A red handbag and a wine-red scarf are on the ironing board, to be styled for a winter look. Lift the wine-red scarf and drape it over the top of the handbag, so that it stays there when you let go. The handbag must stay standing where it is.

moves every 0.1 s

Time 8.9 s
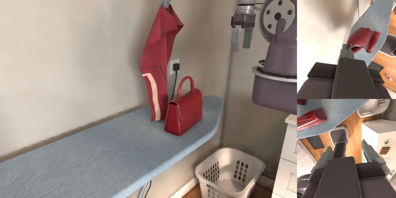C521 R591534480500600500571500570094e621428440 L513494476481589542574541447002e552430390

hold
L501499498
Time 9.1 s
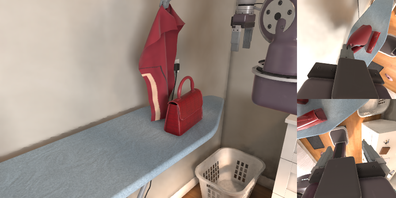C521 R591534480500600500571500570094e621428440 L513494476481589542574541447002e552430390

hold
hold
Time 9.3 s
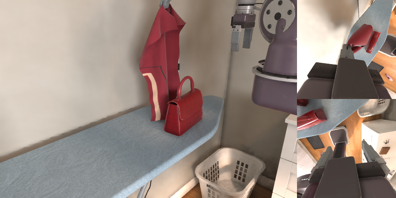C521 R591534479500600500571500570094e621428440 L513494476481589542574541447002e552430390

hold
hold
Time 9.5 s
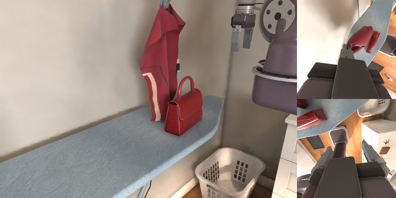C521 R591534479500600500571500570094e621428440 L513494476481589542574541447002e552430390

hold
hold
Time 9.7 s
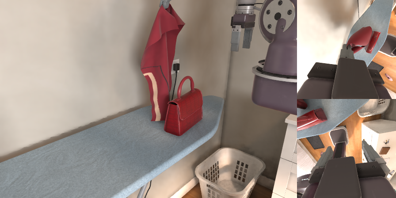C521 R591534480500600500571500570094e621428440 L513494476481589542574541447002e552430390

hold
hold
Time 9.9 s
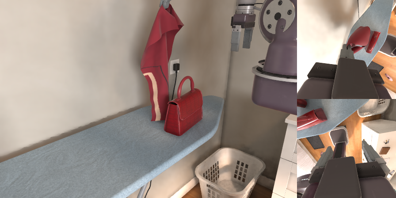C521 R591534479500600500571500570094e621428440 L513494476481589542574541447002e552430390

hold
hold
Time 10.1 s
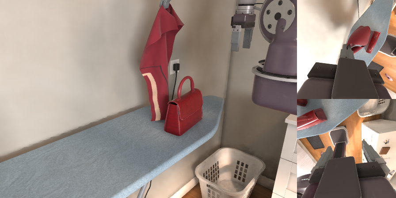C521 R591534479500600500571500570094e621428440 L513494476481589542574541447002e552430390

hold
L511503490498500499500
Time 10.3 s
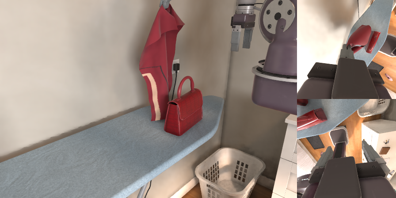C521 R591534480500600500571500570094e621428440 L513494476481589542574541447002e552430390

L522507480496500497500
L532509474495501496500
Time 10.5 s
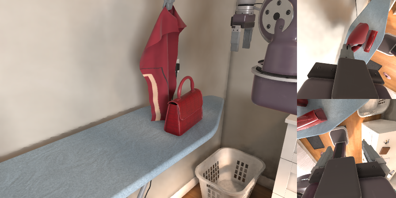C521 R591534480500600500571500570094e621428440 L517496472482590539575538446002e554429387

L538512470495501495500
L540515467494501495500
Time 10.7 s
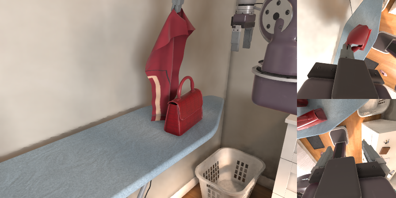C521 R591534479500600500571500570094e621428440 L525499466485592536576534444002e557427383

L540515466493501495500
L539515468492501495500
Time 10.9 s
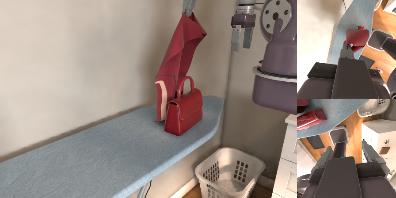C521 R591534479500600500571500570094e621428441 L533502459488594532576529443002e560425378

L539516469492501494500
L539520470492500494500
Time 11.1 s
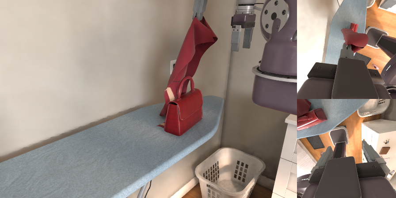C521 R591534479500600500571500570094e621428441 L542506452492596527577523441002e562425374

L538524470492500495500
L534528472492501496500
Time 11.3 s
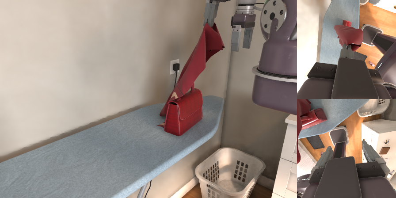C521 R591534479500600500571500570094e621428441 L550511446495597522578518440002e564424372

L530532474492501496500
L528537477492500497500
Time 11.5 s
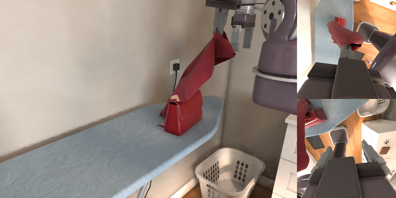C521 R591534479500600500571500570094e621428441 L556518440497599516578512438002e565425373

L527541481492500498500
L524544483492500498500
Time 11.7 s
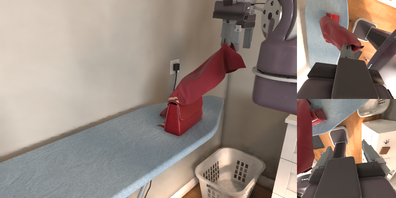C521 R591534479500600500571500570094e621428440 L562527436498599510578508438002e566426377

L521545484493500498500
L515546487495500499500
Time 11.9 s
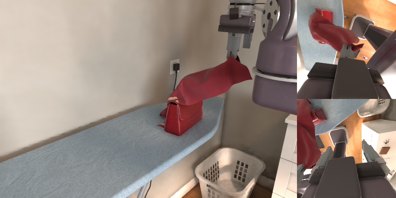C521 R591534479500600500571500570094e621428440 L565535434498600505578505438002e567429383

L510548489497500499500
L505551493498500499500
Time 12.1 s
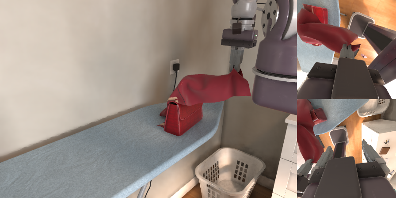C521 R591534479500600500571500570094e621428440 L568545431499600502578502438002e568433390

L501552497
L496552502
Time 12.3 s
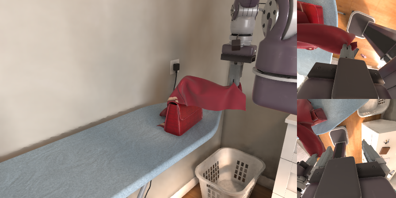C521 R591534479500600500571500570094e621428440 L569557430499600500578501437002e568440399

L490551506
L485549510
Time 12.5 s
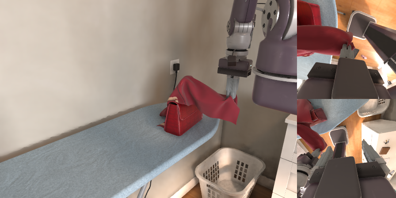C521 R591534479500600500571500570094e621428440 L567571431499600500578500437002e567448408

L481545513
L480538514
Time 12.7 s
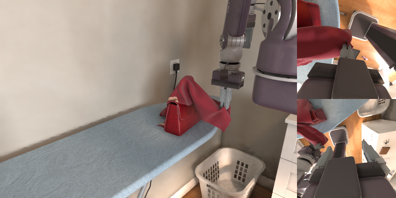C521 R591534480500600500571500570094e621428440 L563581434500600499578500438002e564457415

L481529512
L484522511
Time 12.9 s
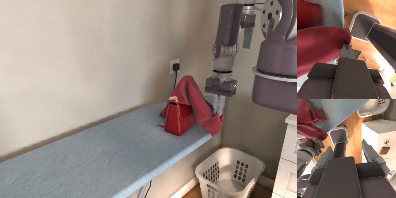C521 R591534480500600500571500570094e621428440 L559588437500600500578500438002e561463419

L488516509
L493509505
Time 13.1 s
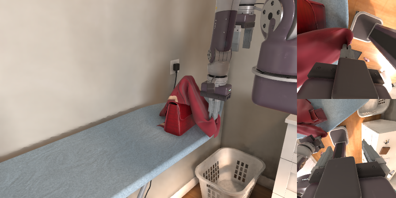C521 R591534480500600500571500570094e621428440 L557591439500600500578500438002e559467421

hold
hold
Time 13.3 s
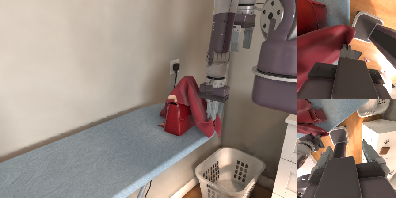C521 R591534480500600500571500570094e621428440 L556592440499600500578501438002e559468421

hold
hold
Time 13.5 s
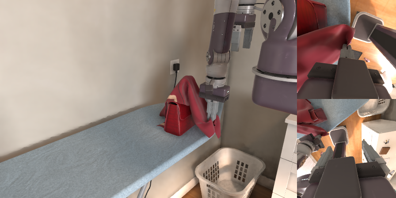C521 R591534479500600500571500570094e621428440 L556592440499600501578501438002e559468421

L500499500
hold
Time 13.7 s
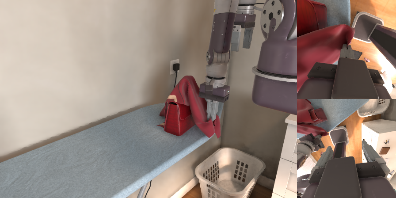C521 R591534480500600500571500570094e621428440 L556592440499600501578501438002e559468421

L500499500
hold
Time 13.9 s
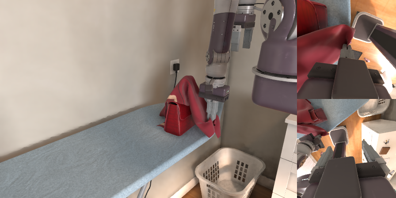C521 R591534480500600500571500570094e621428440 L556592441499600501578501438002e559468421

hold
hold
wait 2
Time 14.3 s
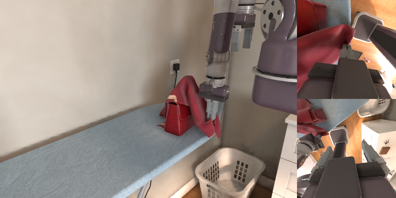C521 R591534480500600500571500570094e621428440 L556592441499600501578501438002e559468421

L500500499500500500538
hold
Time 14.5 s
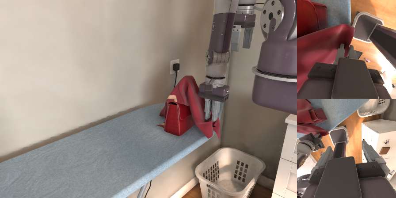C521 R591534480500600500571500570094e621428440 L556592441499600500578501438032e559468422

hold
hold
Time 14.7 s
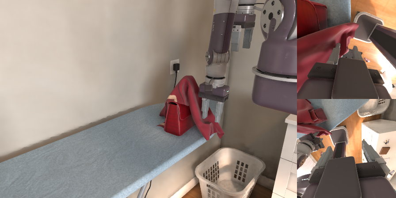C521 R591534480500600500571500570094e621428440 L556592441499600500578501438040e559468422

L501498498500500500510
L505492495
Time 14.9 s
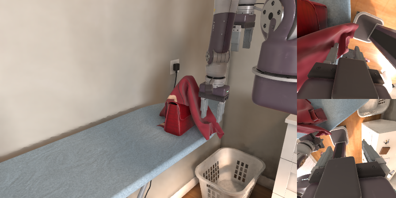C521 R591534480500600500571500570094e621428440 L556592441499600500578501438050e559468421

L509484491500500499500
L513474488
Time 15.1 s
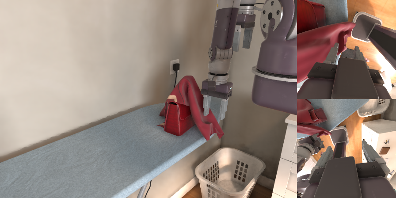C521 R591534480500600500571500570094e621428440 L558588439500600500578500438050e560465420

L515466488
L514460489
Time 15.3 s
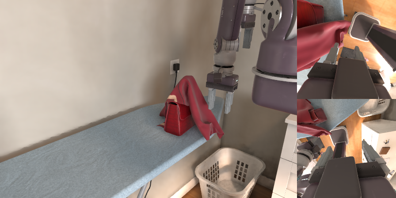C521 R591534479500600500571500570094e621428440 L561580436500600501578501438050e562458416

L512456490
L509456492
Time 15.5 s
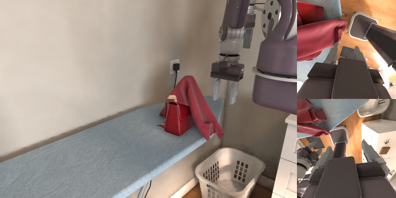C521 R591534479500600500571500570094e621428441 L564570434500600501578501438050e565450410

L507458495
L505462496
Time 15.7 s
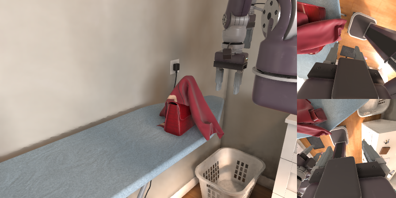C521 R591534479500600500571500570094e621428441 L565563434500600501578501438050e566443403

L503469496
L502482497
